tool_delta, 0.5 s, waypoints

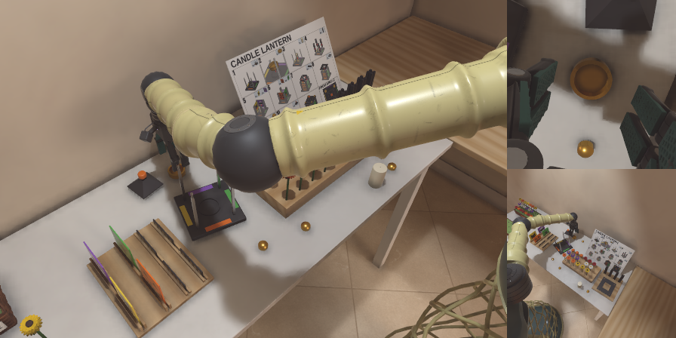R -234 805 813, 1 100 0, -58 0 81, 75. Base. Camera 878, 0 73 69, 100 0 0

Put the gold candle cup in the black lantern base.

R502498552499501500500
